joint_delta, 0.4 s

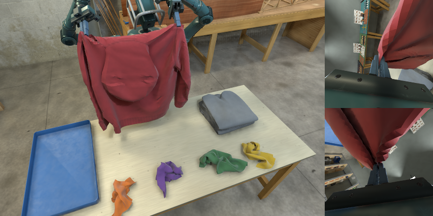R joints 149 58 -86 92 -90 93 -117, 436 -335 1549, 86 0 -50, 25 87 43, 4. L joints 146 28 -81 87 -90 100 -31, 431 114 1549, 82 0 -57, -57 0 -82, 4. Torso joints 489. Base. Camera 1381 -177 1938, -70 15 -70, 22 98 0

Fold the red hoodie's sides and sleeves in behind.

R501501500502498501501496 L501500500502499501500497 B500498470
